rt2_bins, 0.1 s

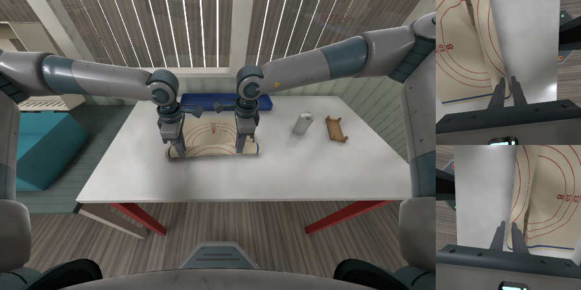R 499 -83 898, 0 0 -100, 100 1 0, 18. L 484 138 893, 0 0 -100, -100 -1 0, 18. Base. Head 0 49. Camera 133 0 1334, 66 0 -75, 0 -100 0

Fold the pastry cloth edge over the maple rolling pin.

0 129 128 127 128 128 128 219 128 128 128 128 128 128 220 128 128 128 128 128
